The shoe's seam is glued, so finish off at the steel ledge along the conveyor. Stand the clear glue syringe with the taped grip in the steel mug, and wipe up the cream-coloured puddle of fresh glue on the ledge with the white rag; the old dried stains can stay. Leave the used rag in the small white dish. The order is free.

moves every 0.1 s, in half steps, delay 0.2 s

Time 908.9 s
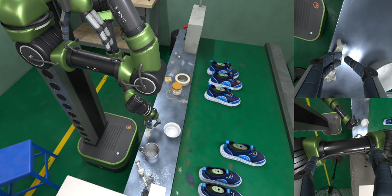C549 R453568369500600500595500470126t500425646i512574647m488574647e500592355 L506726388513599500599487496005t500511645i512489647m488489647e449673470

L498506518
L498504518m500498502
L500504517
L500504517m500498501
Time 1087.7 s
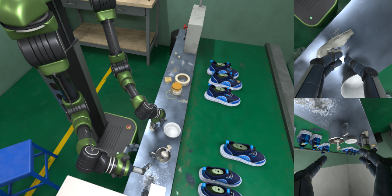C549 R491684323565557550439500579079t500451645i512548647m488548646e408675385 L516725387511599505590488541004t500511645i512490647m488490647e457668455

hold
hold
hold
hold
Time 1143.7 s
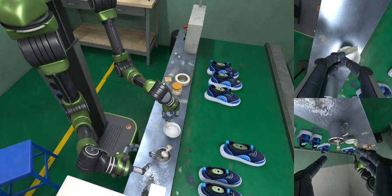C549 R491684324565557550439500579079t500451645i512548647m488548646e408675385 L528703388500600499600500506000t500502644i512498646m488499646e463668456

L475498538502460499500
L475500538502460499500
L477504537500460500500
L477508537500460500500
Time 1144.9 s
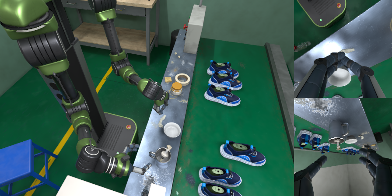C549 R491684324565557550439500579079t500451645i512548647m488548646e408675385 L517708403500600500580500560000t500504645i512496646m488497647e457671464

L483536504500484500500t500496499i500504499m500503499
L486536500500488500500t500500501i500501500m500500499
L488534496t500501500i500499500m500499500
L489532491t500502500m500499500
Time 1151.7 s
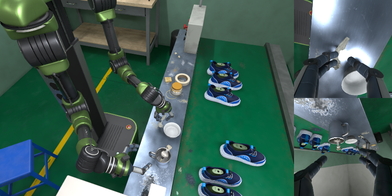C549 R491684324565557550439500579079t500451645i512548647m488548646e408675385 L524722396509600499599491488028t500523645i512478646m488478646e453673471

L504508499
L503506501499500496500
hold
hold
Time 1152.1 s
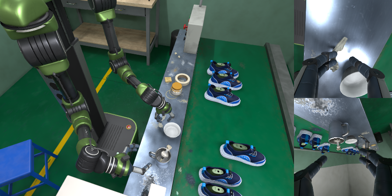C549 R491684324565557550439500579079t500451645i512548647m488548646e408675385 L525723396511599499599489487029t500524646i512478646m488477646e453673471

hold
hold
hold
L499500503
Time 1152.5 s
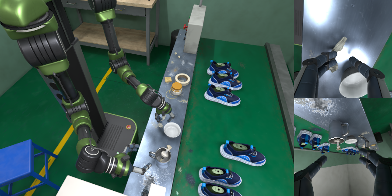C549 R491684324565557550439500579079t500451645i512548647m488548646e408675385 L525724396512599499598488488029t500524646i512478646m488477646e453673471

L499502503
L499504503
L498504501
L498504501
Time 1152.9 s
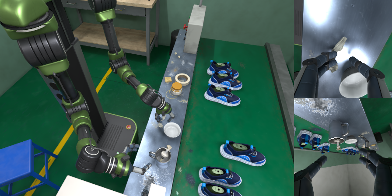C549 R491684324565557550439500579079t500451645i512548647m488548646e408675385 L525724396512599499598488488029t500524646i512478646m488477646e453673471

L498504501
L498504501
L499504503
L499506503
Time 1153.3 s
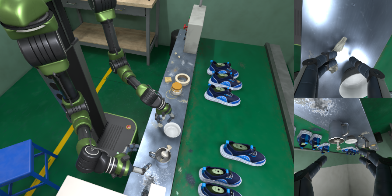C549 R491684324565557550439500579079t500451645i512548647m488548646e408675385 L525725396512599499598488488029t500524646i512478646m488477646e453673471

L499506503
L499506503
L498498501
L499498503
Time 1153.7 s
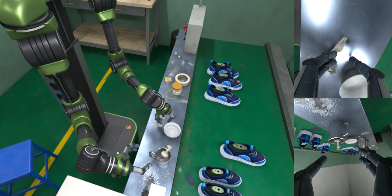C549 R491684324565557550439500579079t500451645i512548647m488548646e408675385 L525725396512599499598488488029t500524646i512478646m488477646e453673471

Lm500499501
Li500499501
hold
Li500499500
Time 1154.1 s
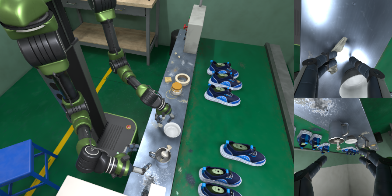C549 R491684324565557550439500579079t500451645i512548647m488548646e408675385 L525725396512599499598488488029t500524646i512477647m488477647e453673471

hold
L497502502
L494502502i500499500
L491504501
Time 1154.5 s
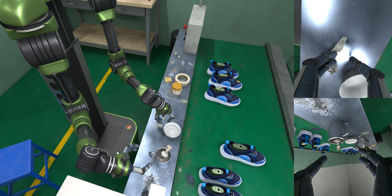C549 R491684324565557550439500579079t500451645i512548647m488548646e408675385 L525725396512599499598488488029t500524646i512477647m488477647e453673471

L490504500
L490504500
L487504499m500497501
L487504499i500498501
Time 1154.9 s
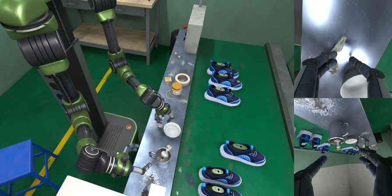C549 R491684324565557550439500579079t500451645i512548647m488548646e408675385 L524725396512599499598487488028t500524646i512478646m488479646e453673471

L487504499m500496501
L486506500i500497501m500495501
L486506500
L484506498m500494501
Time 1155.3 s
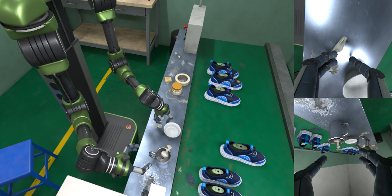C549 R491684324565557550439500579079t500451645i512548647m488548646e408675385 L523726395512599499598487488027t500524646i512478646m488479646e452673471

L484504498
L483504497i500495502m500493502
L483506497
L483506497i500494502m500493502
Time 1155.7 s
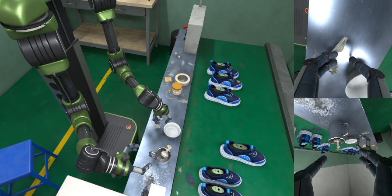C549 R491684324565557550439500579079t500451645i512548647m488548646e408675385 L521726395512599499598488488028t500524646i512479646m488479646e452673472

L483506497m500493502
L482506495
L482506495i500493502
L481506493m500492503
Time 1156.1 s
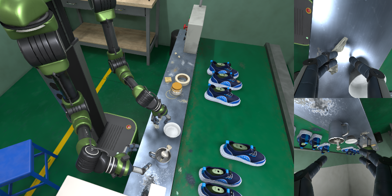C549 R491684324565557550439500579079t500451645i512548647m488548646e408675385 L519726394512599499598488488028t500524646i512479646m488478646e451673472

L481506493
L481506493i500493502
L480506492i500493502m500491503
L481506493i500493502m500491502
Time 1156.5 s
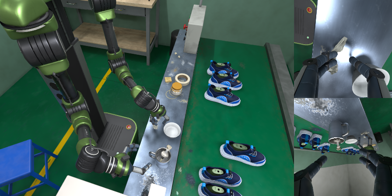C549 R491684324565557550439500579079t500451645i512548647m488548646e408675385 L517725393512599499598488488028t500524646i512478646m488478646e451673471

L481506496
L481506501m500491502
L481506508
L482506512
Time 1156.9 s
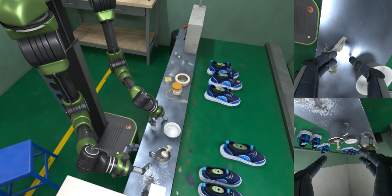C549 R491684324565557550439500579079t500451645i512548647m488548646e408675385 L514725391512599499598488488029t500524646i512477647m488477647e450673471

L484506516
L488506518i500494501
L493506519
L499506520m500494502
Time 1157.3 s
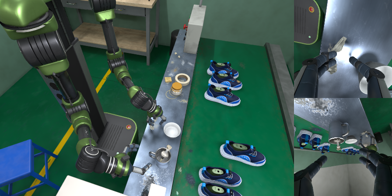C549 R491684323565557550439500579079t500451645i512548647m488548646e408675385 L512725393512599498598488488031t500524646i512476647m488476647e449674473

L503506522
L506506523i500497500m500495501
L506506523i500498500m500496501
L507504524i500499500m500497501
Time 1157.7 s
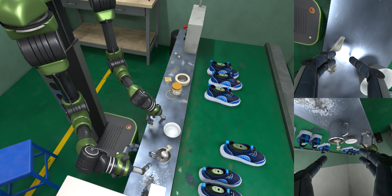C549 R491684323565557550439500579079t500451645i512548647m488548646e408675385 L512725395512599498599488488033t500524646i512473647m488474647e449674475

L507504524i500501501m500498501
L508504523m500499501
L507504522i500502500
L509504520i500502500m500500501
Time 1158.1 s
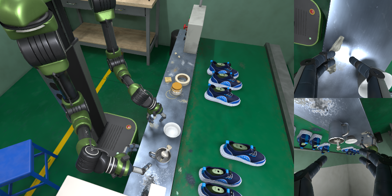C549 R491684324565557550439500579079t500451645i512548647m488548646e408675385 L513725398512599498599488488033t500524646i512473647m488474647e448674477

L509504520i500502500m500501500
L511502519i500502500
L510502518i500502500m500501500
L511502517i500502499
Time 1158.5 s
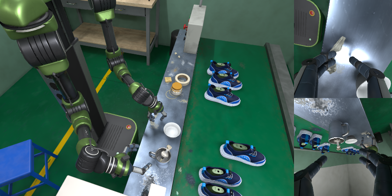C549 R491684324565557550439500579079t500451645i512548647m488548646e408675385 L514725400512599498599488488031t500524646i512476647m488475647e447675478

L510502515m500501500
L512502514m500501500
L512502514
L512502514i500499500
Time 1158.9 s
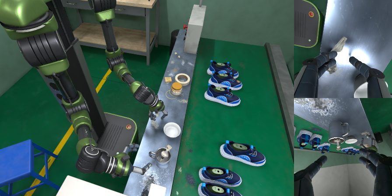C549 R491684324565557550439500579079t500451645i512548647m488548646e408675385 L516725402512599499599488488029t500524646i512478646m488476647e447675479

L510502515m500501500
L509502513
L509502513
L509502513
